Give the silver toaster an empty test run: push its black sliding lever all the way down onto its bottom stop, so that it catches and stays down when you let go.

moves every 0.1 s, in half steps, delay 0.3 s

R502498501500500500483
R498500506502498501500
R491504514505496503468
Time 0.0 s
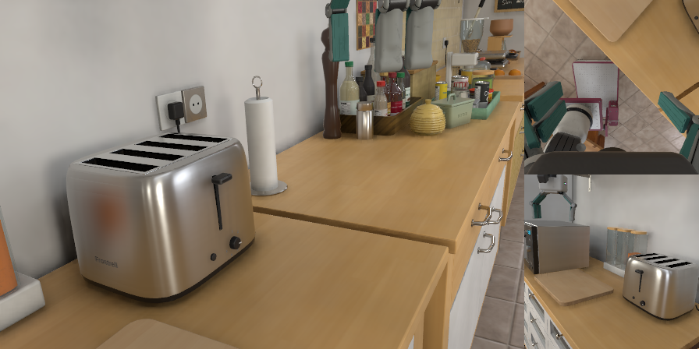C517 R526509361500600499478501597120e609442337

R487510525507492504500
R483516534509490508478
R478520543512488510500
R471522550515486510476
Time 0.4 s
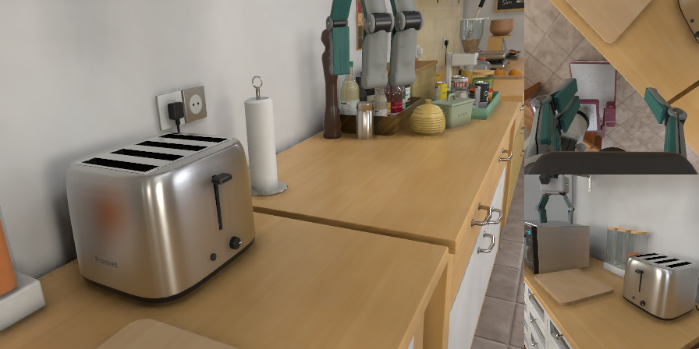C517 R524510364498600502474498597085e608442337

R465524556517482511500
R464528560518480513477
R465528563519480514500
R459528569521480516477
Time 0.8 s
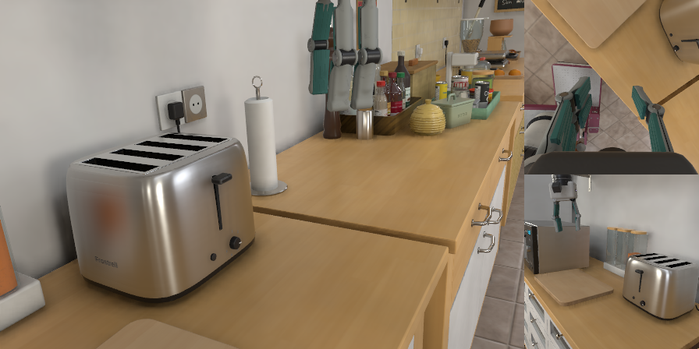C517 R517516374491599511464486592051e604442338

R455528571521480516500
R458528570521478516476
R457532572523478517500
R457536572523478517500
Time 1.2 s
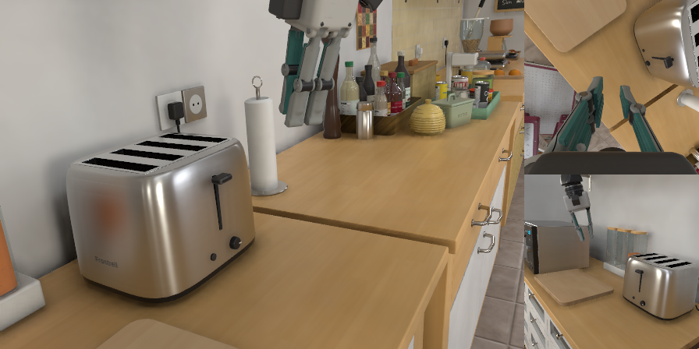C517 R508523389478595522453470583017e599443340

R455536571523478517500
R458534570522478518500
R460532567520478517500
R463530566519480514500
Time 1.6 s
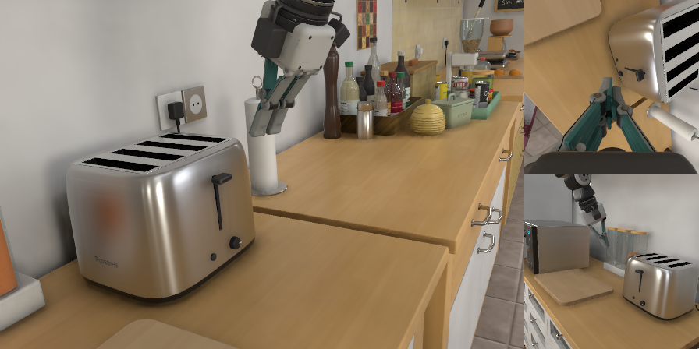C517 R498531405463587532445452568000e591445344

R467526560519482514500
R471522553518484513500
R476520546516484512500
R478520543514486511500
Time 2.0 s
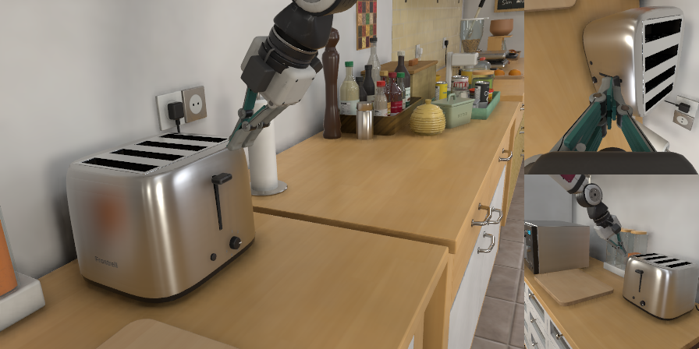C517 R489538419449578537442437552000e583448351

R482516536511488509500
R486510526507492507500
R495502516504496505500
R498498503
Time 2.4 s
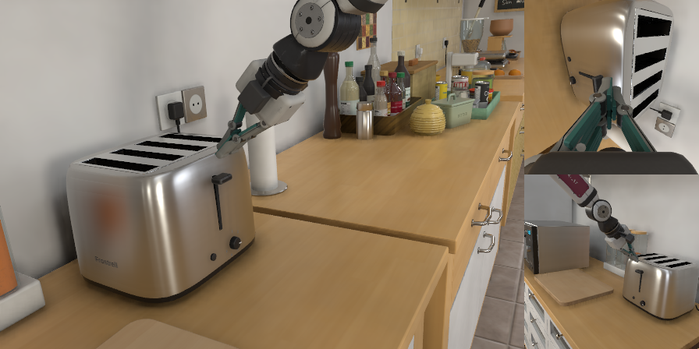C517 R484543428440570538442429539000e581451363

R500496500502498501500
hold
hold
R501502498
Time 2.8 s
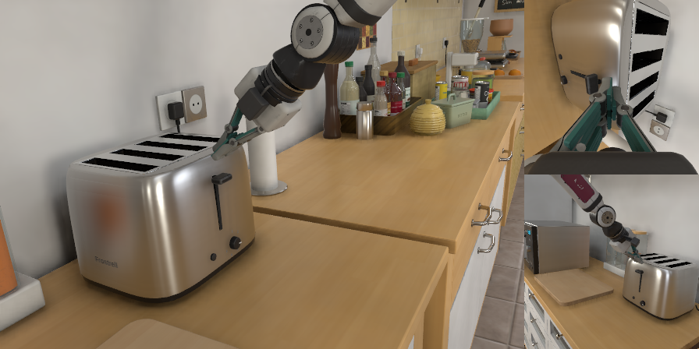C517 R483544431437568539443427536000e582452367

R503510499
R502518501
R501522503
R501522503
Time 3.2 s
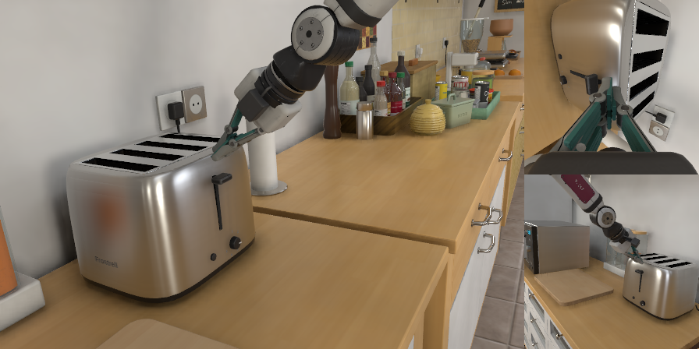C517 R483545431437568539443426536000e581453368

R502520501
R502518501
R502516501
R503518499
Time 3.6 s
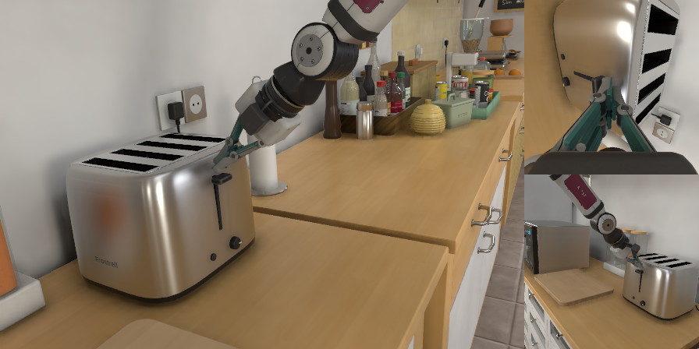C517 R483551431437568539442426536000e579454371

R504522498
R504524498
R502526497
R501526498
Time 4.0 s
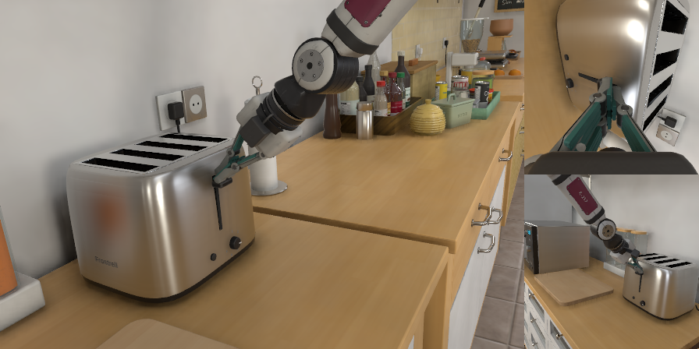C517 R483555432437568539443426536000e578456373

R501528498
R501526498
R499526497
R499524497
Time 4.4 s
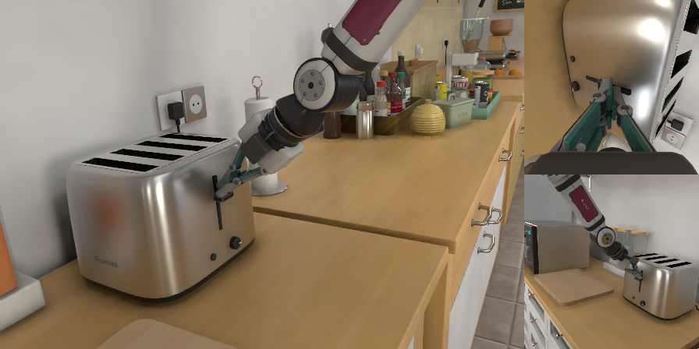C517 R483562431437567539443426536000e575458375

R501524498
R503524499
R503522499
R503520499
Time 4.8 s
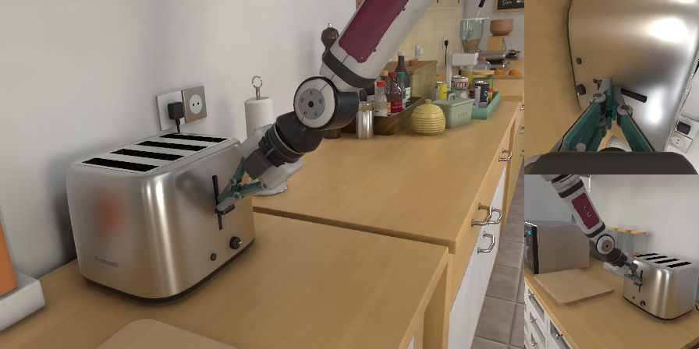C517 R483567431437567539443426536000e572461378

R504516500
R503510502
R501508503
R500508500
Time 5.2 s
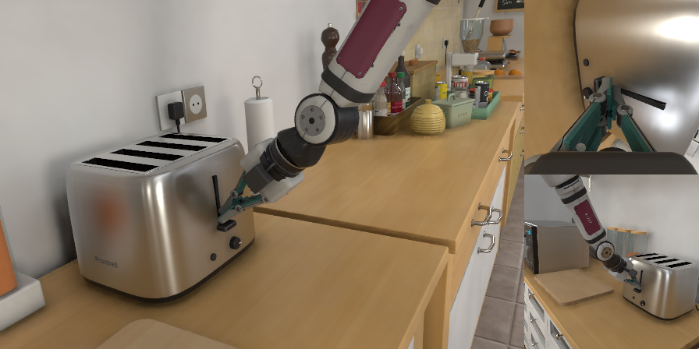C517 R483573431437568539443426536000e570463380

R501506498
R502506497
R502506497
hold
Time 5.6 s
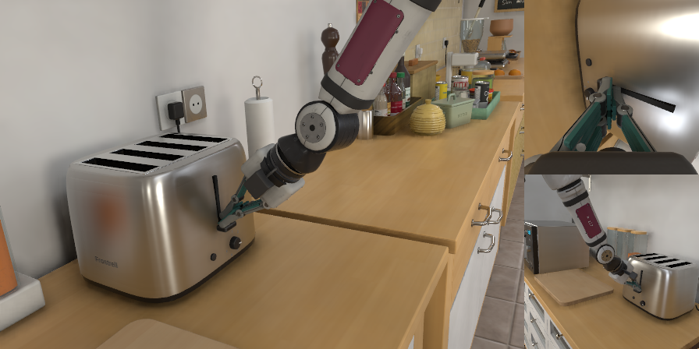C517 R483574432437567539443426536000e569464381

hold
R502510497
R502512497
R501516498
R501518498
hold
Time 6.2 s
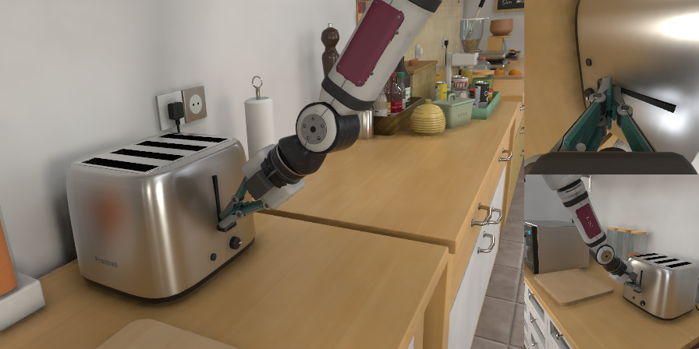C517 R483574432437567539443426535000e569464381

hold
R501510498
R502502497
R503490495
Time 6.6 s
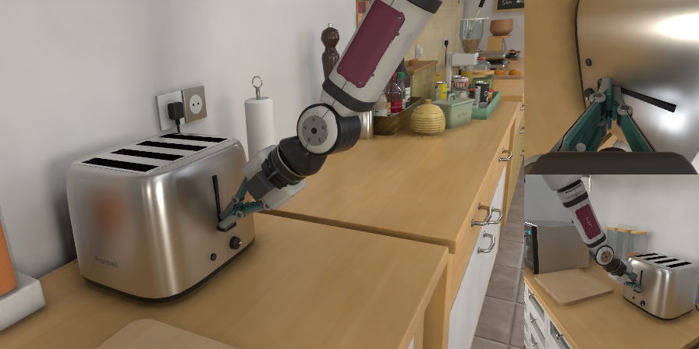C517 R483574432436566539444425535000e569464381

R504476493
R510464492
R518456490
R525454487
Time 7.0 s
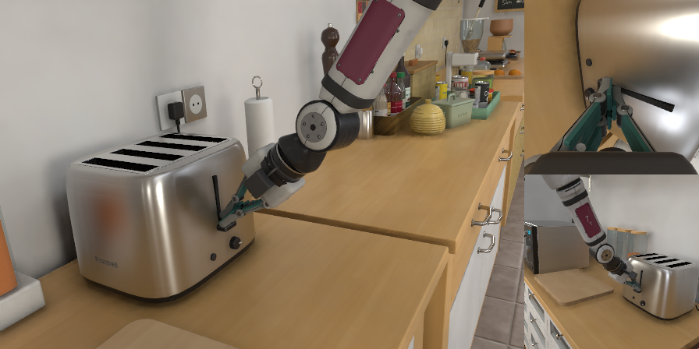C517 R483572431437568539443426536000e570463379

R530450483500500500524
R534452479
R539456475500500500540
R540458473500500500531
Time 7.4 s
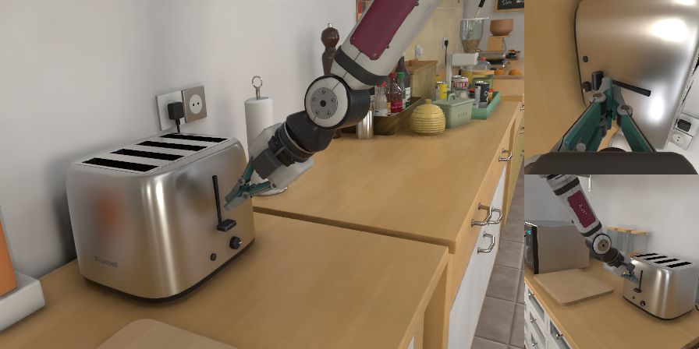C517 R488563428437568539443426536001e577457374

R539460475500500500537
R537462476
R534466476498500499538
R529472480
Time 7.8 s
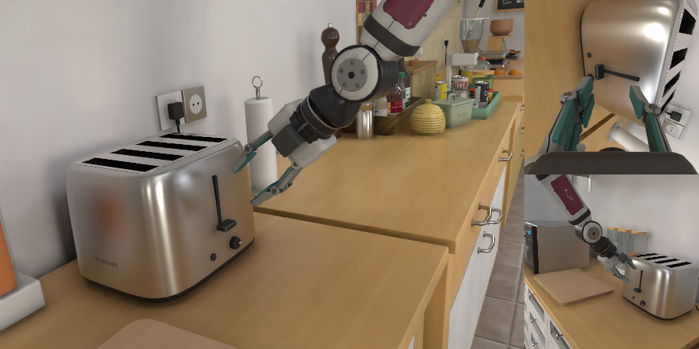C517 R496554423437568539443426536063e587450366

R524476484500500500531
R518482490
R511488493
R507492497
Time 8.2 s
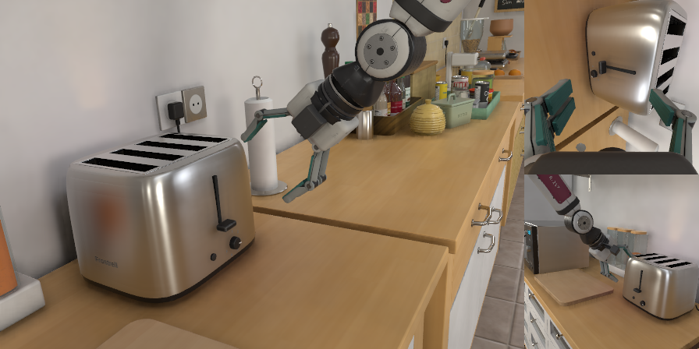C517 R503548419438568539443427536111e595447360

hold
hold
hold
hold
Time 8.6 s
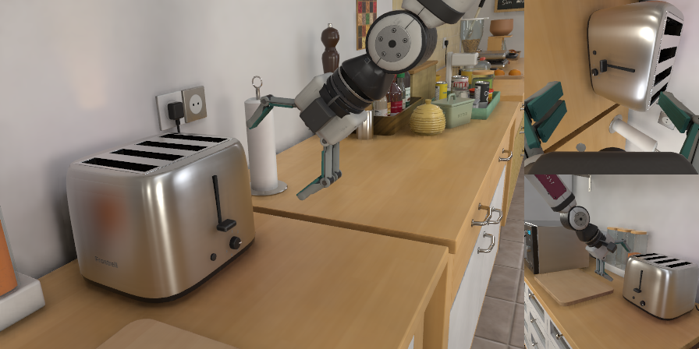C517 R504547418438568539442427536120e597446358

hold
R503494499
hold
hold
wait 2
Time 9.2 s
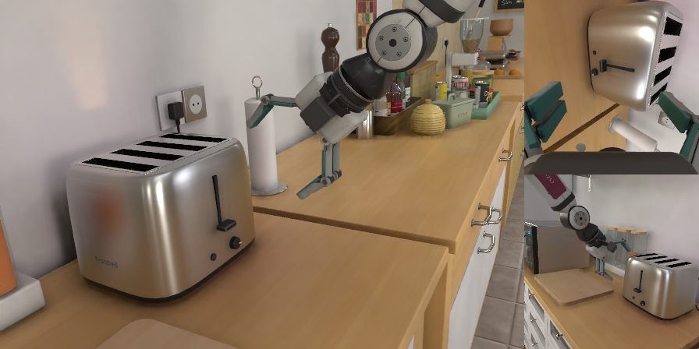C517 R504547418438568539443427536120e597446358

hold
hold
hold
hold
hold
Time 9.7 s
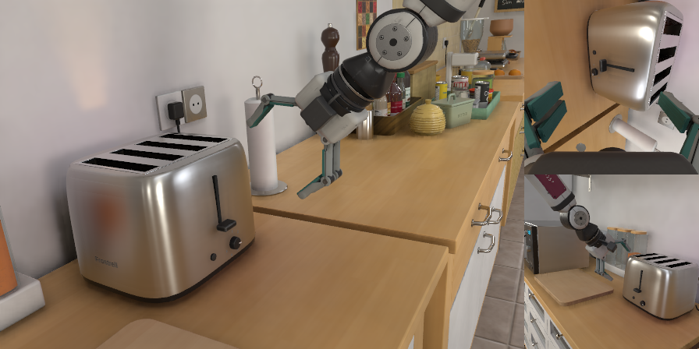C517 R504547418438568539442427536120e597446358

hold
hold
hold
hold
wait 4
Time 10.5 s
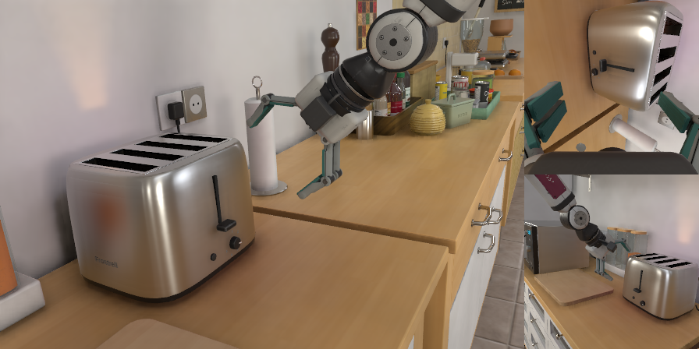C517 R504547418438568539442427536120e597446358

done
